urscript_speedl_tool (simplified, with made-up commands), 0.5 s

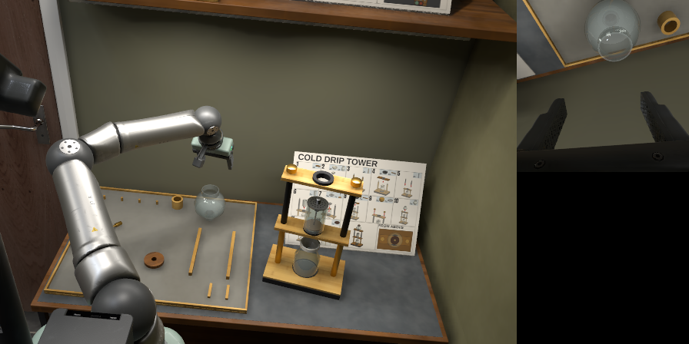R -53 872 1238, 11 89 43, -97 0 25, 76. Base. Camera 1910, 5 59 81, 100 -8 0

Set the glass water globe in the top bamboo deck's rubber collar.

speedl(in_tool([0.017, 0.040, 0.120, -0.08, -0.10, -0.13]), a=5)
rq_move(78)
set_base([0.000, 0.000, 0.000])
